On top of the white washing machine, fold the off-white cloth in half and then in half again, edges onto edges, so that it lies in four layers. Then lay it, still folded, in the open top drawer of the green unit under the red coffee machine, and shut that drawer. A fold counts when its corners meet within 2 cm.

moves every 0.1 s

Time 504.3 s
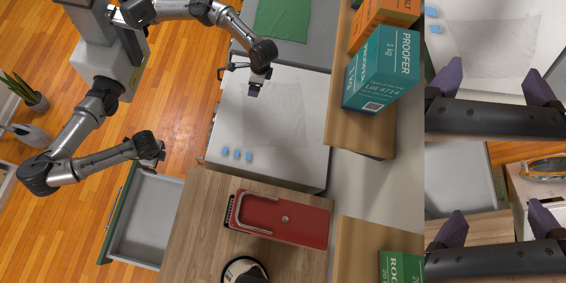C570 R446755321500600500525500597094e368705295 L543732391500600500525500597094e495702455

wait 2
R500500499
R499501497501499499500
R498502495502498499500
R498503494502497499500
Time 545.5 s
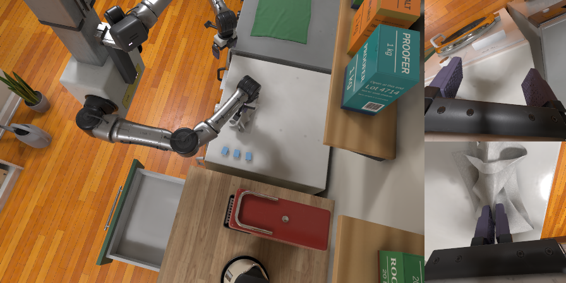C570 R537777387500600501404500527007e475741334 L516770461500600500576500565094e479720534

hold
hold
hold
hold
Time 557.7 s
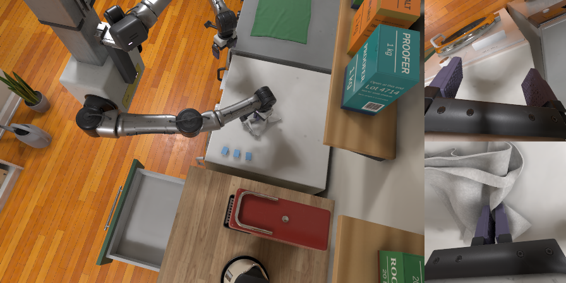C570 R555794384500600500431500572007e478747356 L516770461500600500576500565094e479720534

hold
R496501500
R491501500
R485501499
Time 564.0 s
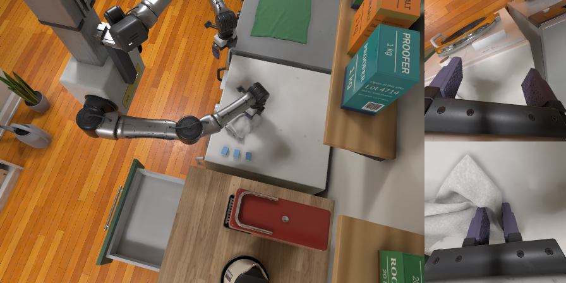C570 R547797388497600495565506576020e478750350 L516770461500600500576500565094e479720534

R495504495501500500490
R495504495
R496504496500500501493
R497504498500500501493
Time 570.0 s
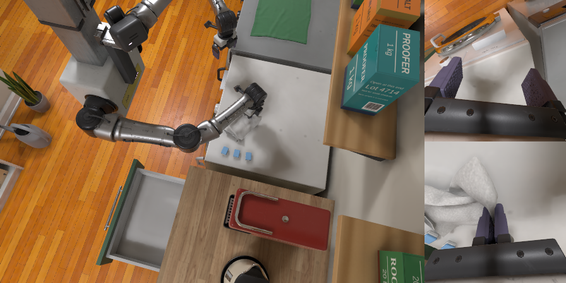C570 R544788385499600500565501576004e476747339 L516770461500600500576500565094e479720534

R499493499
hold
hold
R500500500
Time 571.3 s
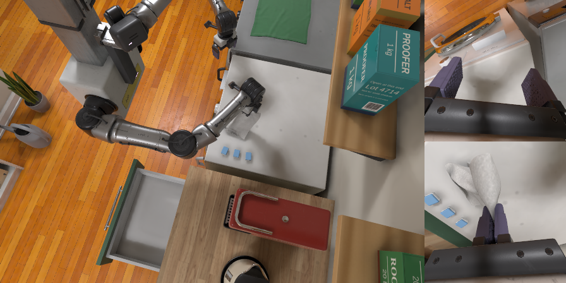C570 R538767379500600500557500582004e474738331 L516770461500600500576500565094e479720534

R493464492500492500500e496477493
R494463494500492500500
R495465494500492500500e497477498
R497473495500494501500e495475499
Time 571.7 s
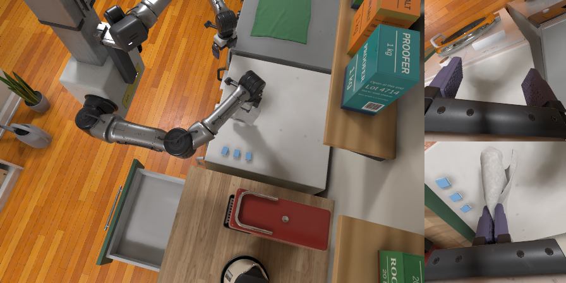C570 R536752376500600500547500588004e472728328 L516770461500600500576500565094e479720534

R498482497500496501500
R499491499
R499497500
hold
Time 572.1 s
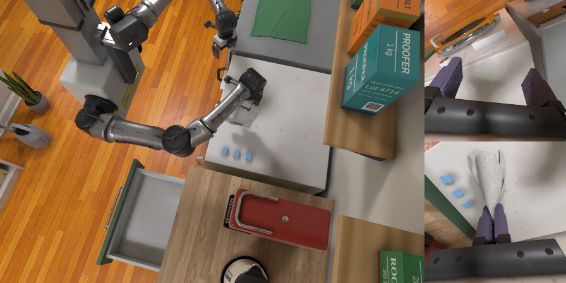C570 R535748375500600500545500589004e472724329 L516770461500600500576500565094e479720534

hold
hold
hold
hold
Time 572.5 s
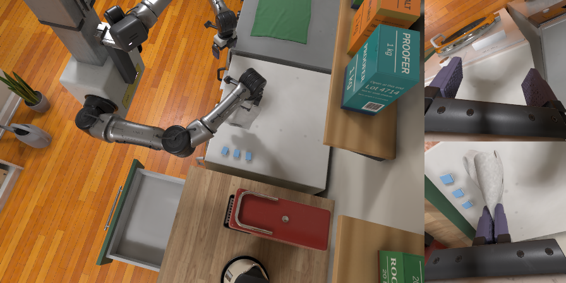C570 R535749375500600500545500589004e472724329 L516770461500600500576500565094e479720534

hold
hold
hold
hold
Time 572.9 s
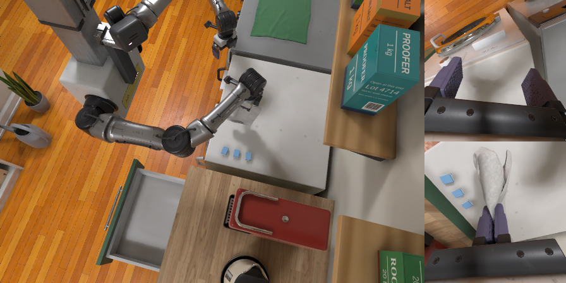C570 R535749375500600500545500589004e472724329 L516770461500600500576500565094e479720534

hold
hold
hold
hold
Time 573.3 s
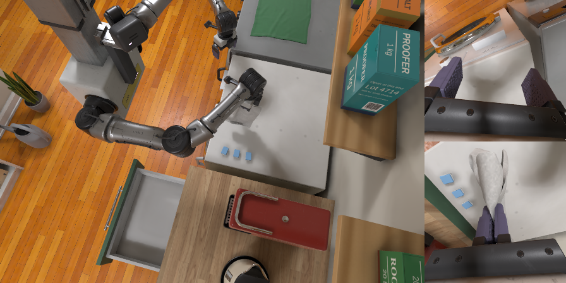C570 R535749375500600500545500589004e472724329 L516770461500600500576500565094e479720534

hold
hold
hold
hold
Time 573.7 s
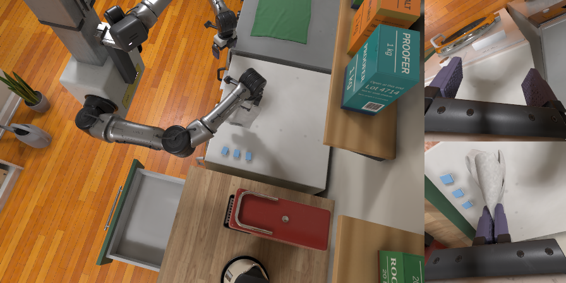C570 R535749375500600500545500589004e472724329 L516770461500600500576500565094e479720534

hold
hold
hold
hold
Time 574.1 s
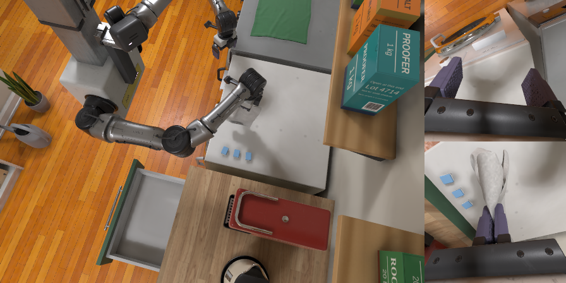C570 R535749375500600500545500589004e472724329 L516770461500600500576500565094e479720534

hold
hold
hold
hold
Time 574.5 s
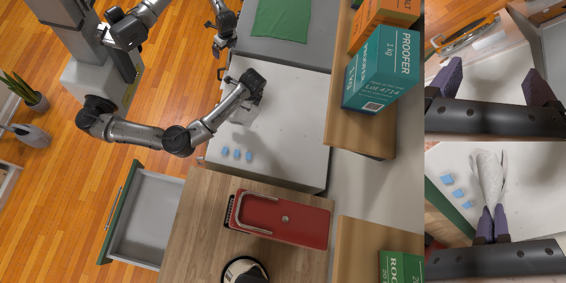C570 R535749375500600500545500589004e472724329 L516770461500600500576500565094e479720534

hold
hold
hold
hold
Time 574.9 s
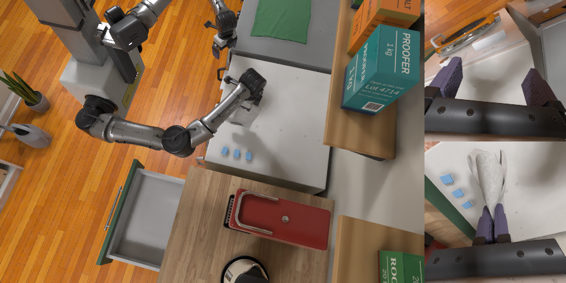C570 R535749375500600500545500589004e472724329 L516770461500600500576500565094e479720534

hold
hold
hold
hold
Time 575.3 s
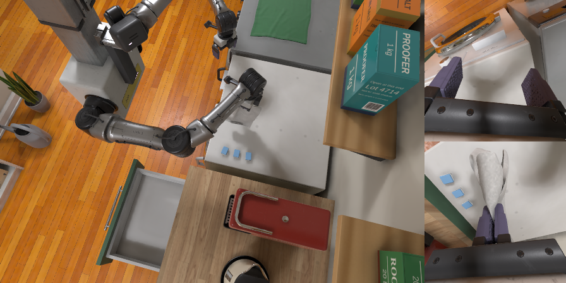C570 R535749375500600500545500589004e472724329 L516770461500600500576500565094e479720534

hold
hold
hold
hold
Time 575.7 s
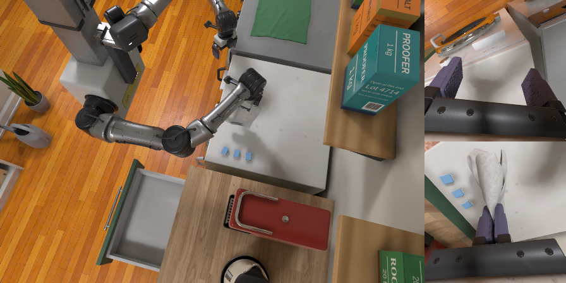C570 R535749375500600500545500589004e472724329 L516770461500600500576500565094e479720534

hold
hold
hold
hold
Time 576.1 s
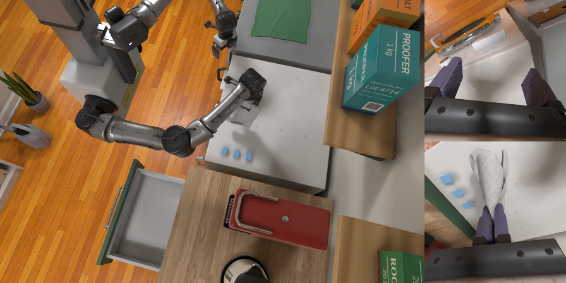C570 R535749375500600500545500589004e472724329 L516770461500600500576500565094e479720534

hold
hold
hold
hold
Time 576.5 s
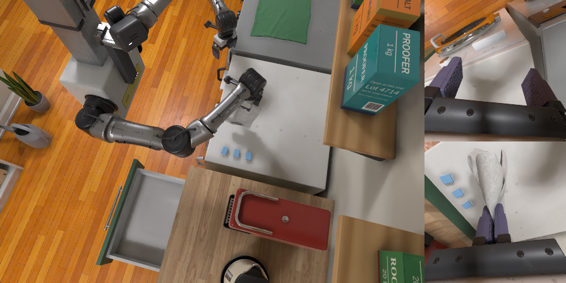C570 R535749375500600500545500589004e472724329 L516770461500600500576500565094e479720534

hold
hold
R498503495500496499500
R496507490500493499500
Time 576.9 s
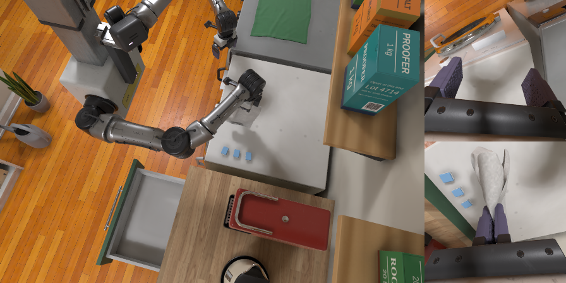C570 R535749374501600500542500591004e471724327 L516770461500600500576500565094e479720534

R494512488500490500500
R493517490500488501500
R496520502500489501500
R499522515500492500500
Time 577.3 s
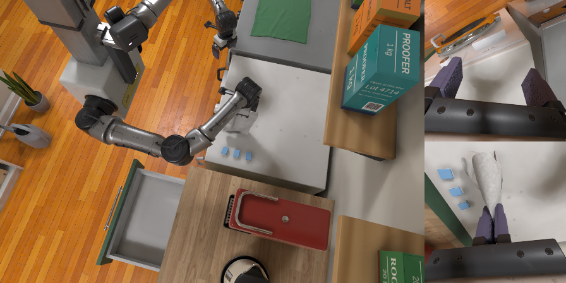C570 R533757372500600500528500596004e470729322 L515770460500600500576500565094e479720534

R503521526500495500500
R506519531500498500500
R508517534
R509518535
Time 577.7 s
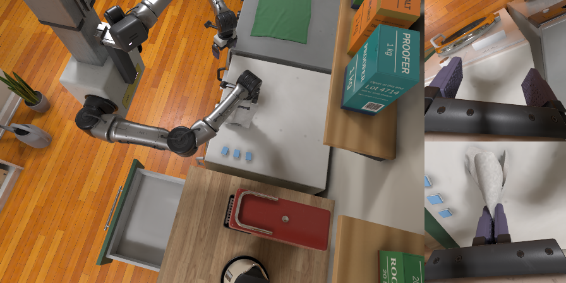C570 R535765386500600500525500597004e474733332 L516770461500600500576500565094e479720534

R508521533e507507529
R507524529e505508525
R506528526
R506531524
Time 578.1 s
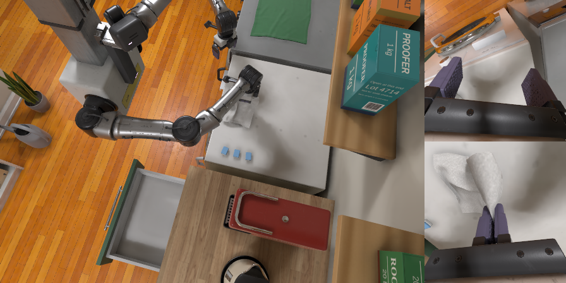C570 R539777398500600500525500597004e477737344 L516770461500600500576500565094e479719534

R505530522
R505528519
R504526515
R503523511
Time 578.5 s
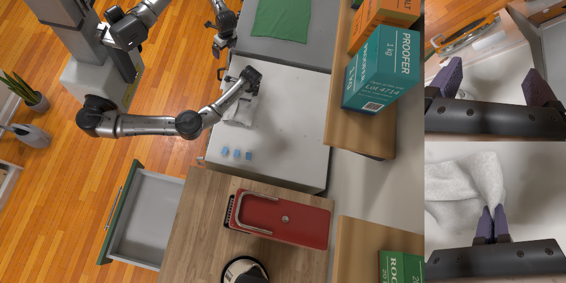C570 R541789406500600500525500597004e478744353 L516770461500600500576500565094e479720534

R501516507
R501511504
R501505501
hold
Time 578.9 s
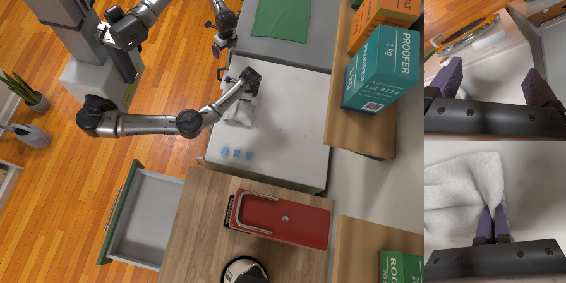C570 R541793408500600500525500597004e478747355 L516770461500600500576500565094e479720534

hold
R500500500 L500500500500495500500
L500500500500488500500
L500500500500480500500
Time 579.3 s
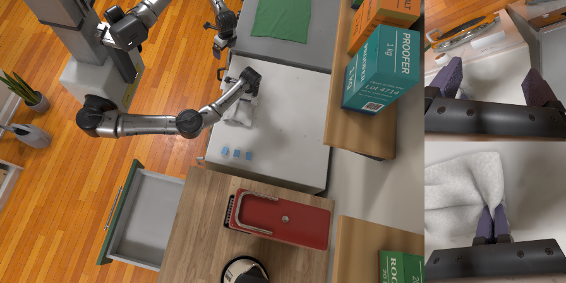C570 R541793408500600500525500597004e478747355 L516770461500600500567500574094e479720534

L500500500500475500500
L500500500500478500500
L500500500500485500500
L500500500500492500500
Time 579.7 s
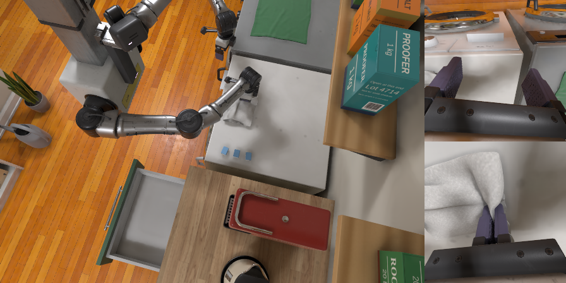C570 R541793408500600500525500597004e478747355 L516770461500600500544500590094e479719534

hold
hold
R500493499
R499484498
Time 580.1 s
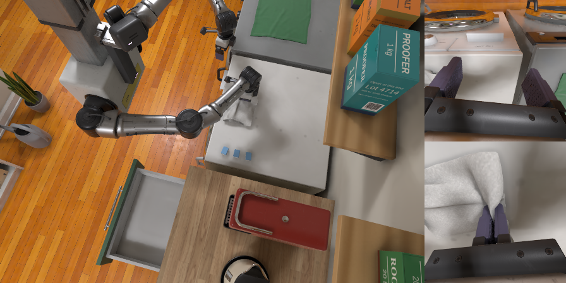C570 R541791408500600500525500597004e478747355 L516770461500600500543500590094e479719534

R499472496
R499464494e499477493
R499460493
R498459493
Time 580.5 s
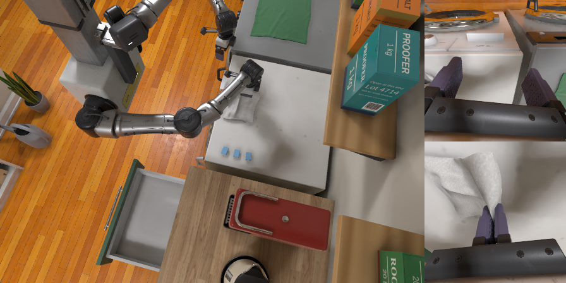C570 R540775405500600500525500597004e478738353 L516770461500600500543500590094e479720534

R497461492
R498462491
R498462491
R498462491
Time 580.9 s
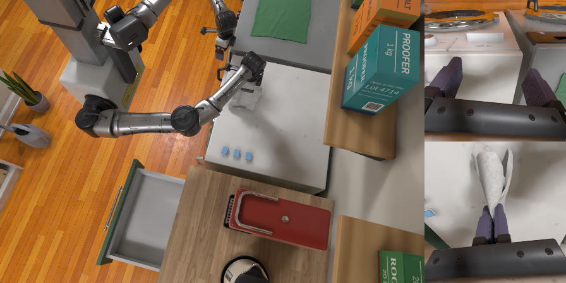C570 R539758401500600500525500597004e477730351 L516770461500600500543500590094e479720534

R498463491
R498465492e495478500
R498473494
R499482496
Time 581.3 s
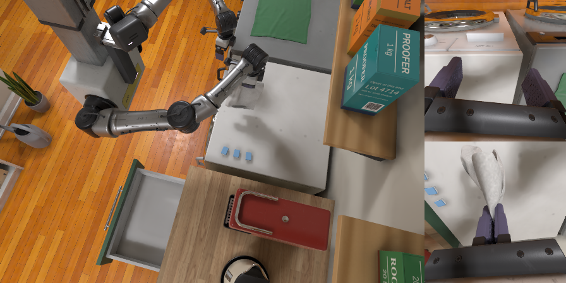C570 R538745398500600500525500597004e475721351 L516770461500600500543500590094e479720534

R500492498
hold
hold
hold
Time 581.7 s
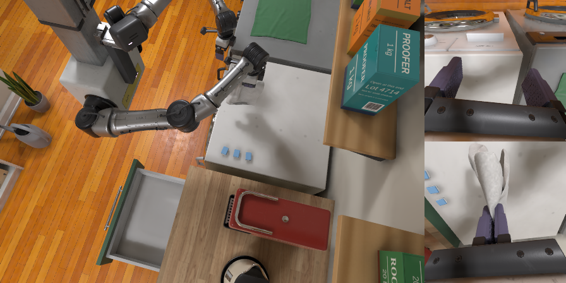C570 R538743398500600500525500597004e475720351 L516770461500600500543500590094e479720534

hold
hold
hold
hold
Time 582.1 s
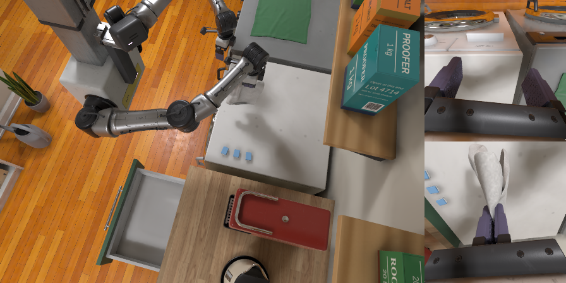C570 R538744398500600500525500597004e475720351 L516770461500600500543500590094e479720534

hold
hold
hold
hold
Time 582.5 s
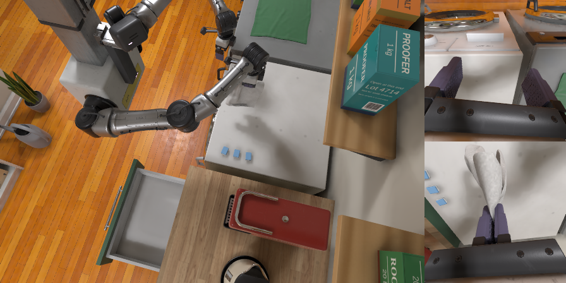C570 R538744398500600500525500597004e475720351 L516770461500600500543500590094e479720534

hold
hold
hold
hold
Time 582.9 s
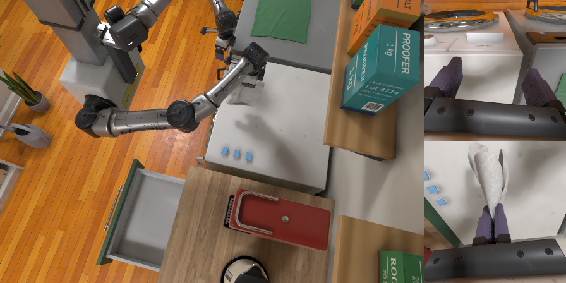C570 R538744398500600500525500597004e475720351 L516770461500600500543500590094e479720534

hold
hold
hold
hold
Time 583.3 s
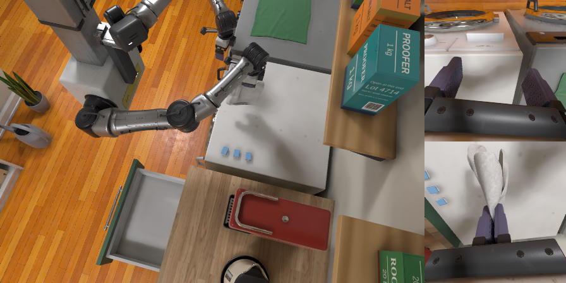C570 R538744398500600500525500597004e475720351 L516770461500600500543500590094e479720534

hold
hold
hold
hold
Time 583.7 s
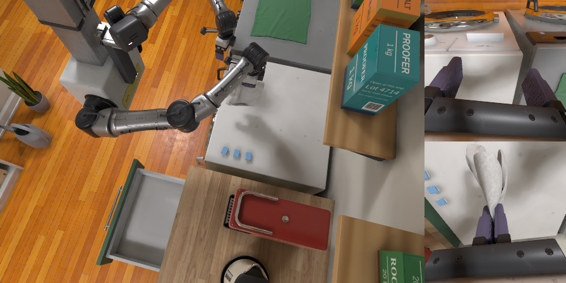C570 R538744398500600500525500597004e475720351 L516770461500600500543500590094e479720534

hold
hold
hold
hold
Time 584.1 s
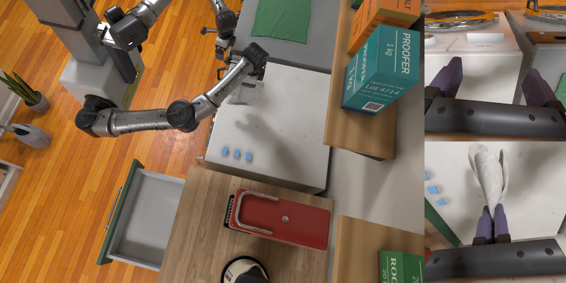C570 R538744398500600500525500597004e475720351 L516770461500600500543500590094e479720534

hold
hold
hold
hold
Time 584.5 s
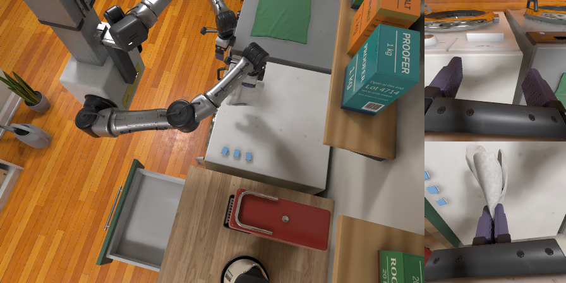C570 R538744398500600500525500597004e475720351 L516770461500600500543500590094e479720534

hold
hold
hold
hold
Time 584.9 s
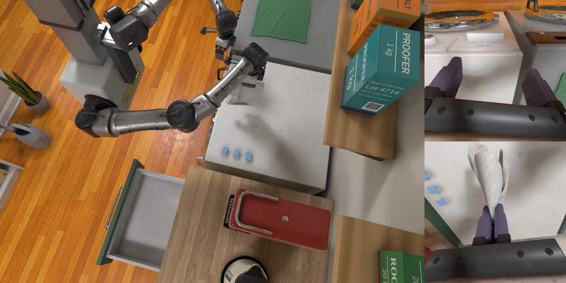C570 R538744398500600500525500597004e475720351 L516770461500600500543500590094e479720534

hold
hold
hold
hold
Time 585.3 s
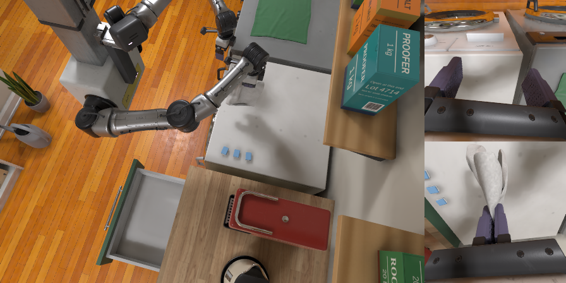C570 R538744398500600500525500597004e475720351 L516770461500600500543500590094e479720534

hold
hold
hold
hold
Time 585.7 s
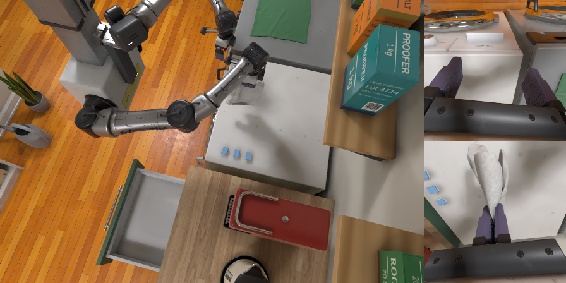C570 R538744398500600500525500597004e475720351 L516770461500600500543500590094e479720534

hold
hold
hold
hold
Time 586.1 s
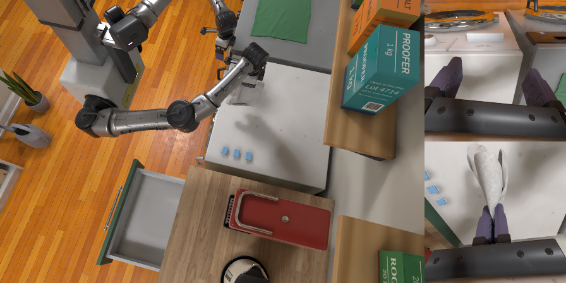C570 R538744398500600500525500597004e475720351 L516770461500600500543500590094e479720534

hold
hold
hold
hold
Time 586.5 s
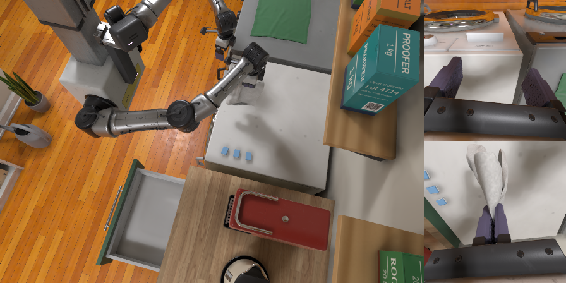C570 R538744398500600500525500597004e475720351 L516770461500600500543500590094e479720534

hold
hold
hold
R499500500500498500500
R499500498500492500500
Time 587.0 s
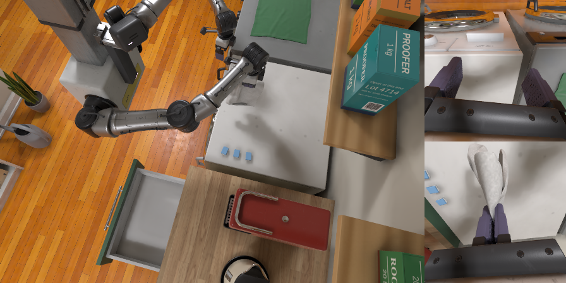C570 R538744398500600500524500597004e475720351 L516770461500600500543500590094e479720534

R499500496500484500500
R498500493500473500500
R497500490500463500500
R497500488500459500500e498500486
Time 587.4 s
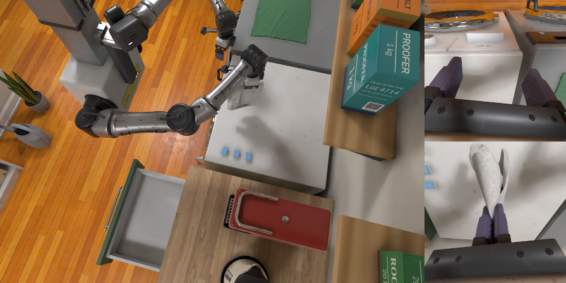C570 R538744396500600500494500600004e475721347 L516770461500600500543500590094e479720534

R497500489500458500500e498499487
R496499489500458500500e498501486
R496500489500458500500e497495486
R497500488500458500500e496493487
